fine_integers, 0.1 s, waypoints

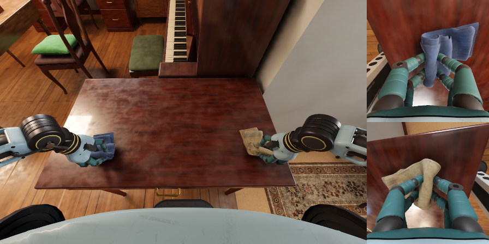R 316 -308 168, 13 4 -99, -99 8 -13, 6, tips 19 -13 132, 19 9 133, -19 9 132, -19 -26 131. L 304 306 171, 9 -8 -99, 99 -4 9, 13, tips 19 22 132, 19 -8 132, -19 -5 133, -19 21 132. Base. Head 0 58. Camera 119 0 703, 53 0 -85, 0 -100 0
31576,-30845,16805,-20491,22143,-931,576,1852,-1313,13204,1857,883,13284,-1857,868,13243,-1857,-2636,13141,30367,30603,17092,21820,20884,98,1346,1856,2151,13194,1857,-815,13237,-1857,-532,13312,-1857,2123,13209,0,0,0,-1,10128

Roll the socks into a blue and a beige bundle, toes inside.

31076,-30345,17805,-21264,22844,523,0,1852,-970,13091,1857,530,13086,-1857,154,13128,-1857,-2454,13119,30867,30603,18092,22274,22077,-965,73,1856,1703,13040,1857,40,12988,-1857,284,12975,-1857,1473,13009,-5,-74,-2,-64,10136
